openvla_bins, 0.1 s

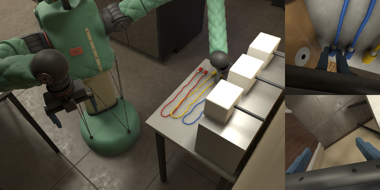R -206 65 714, 10 64 76, 89 -40 22, 110. L 505 -84 1252, 61 44 66, -48 -46 75, 18. Base. Camera 974, -10 -64 -76

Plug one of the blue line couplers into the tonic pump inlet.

128 127 128 128 128 128 255 124 118 121 131 134 136 0 128 128 128
